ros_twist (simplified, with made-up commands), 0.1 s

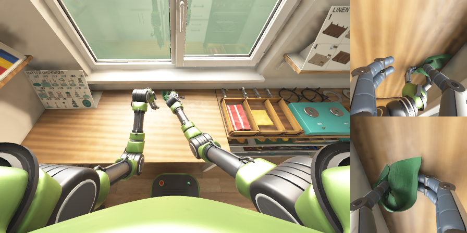R 741 11 803, 38 -1 -93, -93 1 -38, 54, tips 0 -50 145, 12 21 146, -12 21 146. L 641 141 908, 21 -24 -95, 97 18 16, 61, tips 0 40 146, 12 -38 147, -12 -38 147. Base. Head 0 58. Camera 103 1 1585, 53 0 -85, 0 -100 0

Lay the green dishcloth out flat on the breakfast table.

right_twist: {linear: {x: 0.012, y: -0.034, z: 0.003}, angular: {x: 0.00, y: 0.00, z: 0.00}}
right_gripper: {position: 0.055}
right_thumb: {thumb_x: 0.000, thumb_y: 0.000, thumb_z: 0.000}
right_index: {index_x: 0.000, index_y: 0.000, index_z: 0.000}
right_middle: {middle_x: 0.000, middle_y: 0.000, middle_z: 0.000}
left_twist: {linear: {x: 0.000, y: 0.000, z: 0.000}, angular: {x: 0.00, y: 0.00, z: 0.00}}
left_gripper: {position: 0.061}
left_thumb: {thumb_x: 0.000, thumb_y: 0.000, thumb_z: 0.000}
left_index: {index_x: 0.000, index_y: 0.000, index_z: 0.000}
left_middle: {middle_x: 0.000, middle_y: 0.000, middle_z: 0.000}
cmd_vel: {linear: {x: 0.000, y: 0.000}, angular: {z: 0.00}}
head: {pan: 0.00, tilt: 0.00}
